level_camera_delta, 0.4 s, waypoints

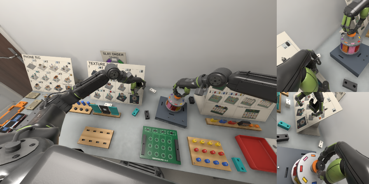R 248 434 363, 2 100 3, -67 -1 75, 20, tips 13 28 124, 25 63 125, 6 64 125, -10 43 56, -22 42 51. L 13 444 388, 31 91 -28, -66 -1 -75, 30, tips 16 -16 108, 16 -78 108, 6 -43 74, -10 -40 66, -21 -39 60. Base. Camera 612, 0 75 66, 100 0 0

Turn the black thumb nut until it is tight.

R500499500500520500484t512520493i498489497m500490496r500500500l501500500 L500501500500500500501t500500500i501500500m500500500r500500499l500500500 B500500500
